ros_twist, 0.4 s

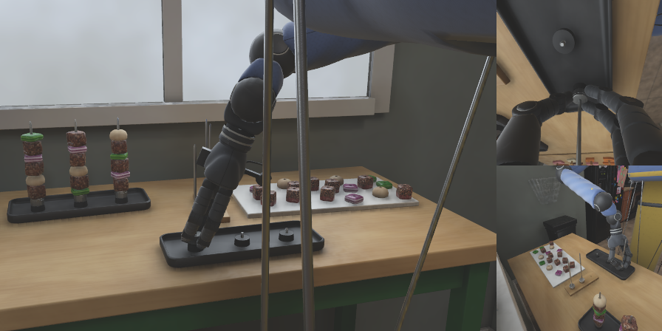R 628 70 40, 14 35 -93, -93 38 0, 16, tips 0 -21 176, 15 19 177, -15 16 176. Camera -246 346 414, 89 -38 -26, -39 -92 2

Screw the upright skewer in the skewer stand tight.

twist: {linear: {x: -0.004, y: 0.002, z: 0.000}, angular: {x: 0.00, y: 0.00, z: -1.47}}
gripper: {position: 0.001}
thumb: {thumb_x: 0.000, thumb_y: 0.000, thumb_z: 0.000}
index: {index_x: 0.000, index_y: 0.000, index_z: 0.000}
middle: {middle_x: 0.000, middle_y: 0.000, middle_z: 0.000}
